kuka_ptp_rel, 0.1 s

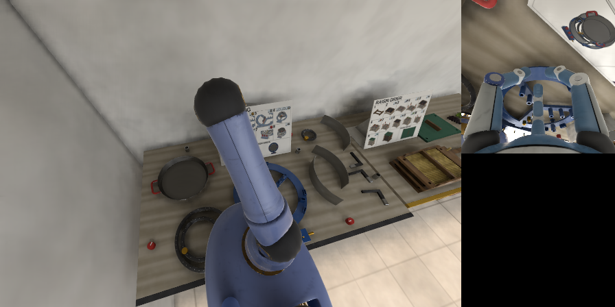R joints -28 37 -36 124 41 32 46, 433 -21 94, -1 -1 -100, 9 -100 0, 28, tips 0 -23 146, 19 11 146, -19 11 146. Torso joints 592. Base. Camera 11 132 808, 57 -15 -81, -25 -97 0

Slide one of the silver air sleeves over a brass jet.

PTP_REL {A1 -2.33, A2 0.72, A3 1.32, A4 -2.05, A5 -2.00, A6 -0.08, A7 -1.10}
GRIP(39.5)
